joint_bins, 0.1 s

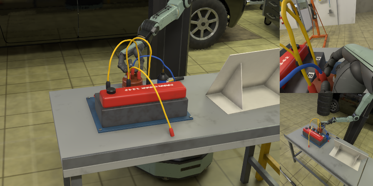R joints 52 4 79 -7 -29 66, 473 -465 135, 68 -10 -73, -16 -99 -1, 4, tips 23 39 128, 29 68 130, 8 54 76, -14 51 67. Torso joints 835. Base. Camera 1934 -1005 843, -83 33 -46, 36 93 2

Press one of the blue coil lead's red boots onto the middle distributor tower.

128 128 128 128 128 128 21 128 126 128 128 130 128 128 128 128 128 128 128 128 128 128 128
